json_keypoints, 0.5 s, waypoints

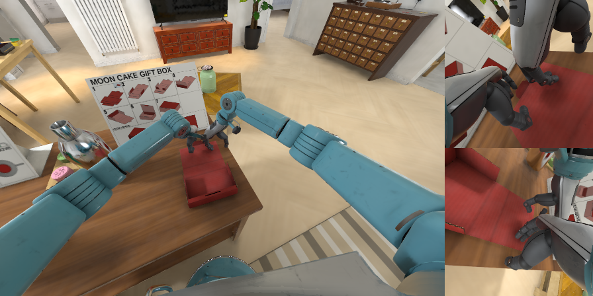R 591 -68 784, -5 -24 -97, 20 95 -25, 51, tips 15 14 124, 21 78 125, 4 81 125. L 620 39 775, -10 2 -100, -97 21 10, 29, tips 16 -16 107, 16 -78 108, 6 -44 75. Base. Camera 172 -13 1285, 63 -11 -77, -17 -99 0
{"right": {"points": [597.4, -38.7, 900.4, 584.2, -101.0, 792.7, 598.6, -34.0, 775.4], "thumb": [15.5, 13.9, 124.1], "index": [21.1, 78.3, 125.5], "middle": [4.1, 80.8, 125.3]}, "left": {"points": [631.8, 36.7, 894.4, 596.3, 44.4, 777.3, 644.5, 34.1, 772.5], "thumb": [16.0, -16.3, 107.0], "index": [15.8, -77.9, 107.9], "middle": [6.1, -43.6, 74.5]}, "base": [0.0, 0.0, 0.000]}

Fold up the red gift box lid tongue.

{"right": {"points": [597.3, -38.6, 893.5, 583.0, -105.0, 787.6, 598.6, -33.5, 767.8], "thumb": [15.5, 14.3, 124.8], "index": [21.1, 88.6, 125.4], "middle": [3.6, 81.6, 125.9]}, "left": {"points": [621.8, 34.7, 895.0, 586.6, 42.4, 778.1, 632.8, 32.4, 773.2], "thumb": [16.2, -16.6, 106.7], "index": [16.6, -73.6, 107.2], "middle": [6.0, -43.6, 74.4]}, "base": [0.0, -0.1, 0.000]}
